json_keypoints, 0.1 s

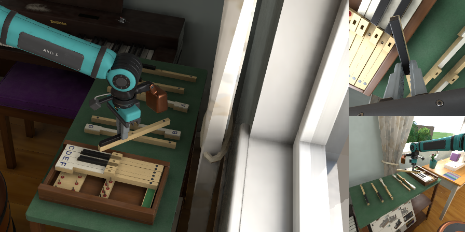R 701 -196 113, 0 1 -100, -43 90 1, 11. Camera 578 -1300 1137, 18 74 -65, 98 -17 9
{"arm": {"points": [701.5, -196.8, 233.1, 707.9, -209.9, 113.0, 694.3, -181.6, 113.3]}}

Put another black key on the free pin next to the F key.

{"arm": {"points": [670.8, -238.3, 232.8, 671.1, -248.3, 112.8, 668.8, -228.4, 112.8]}}
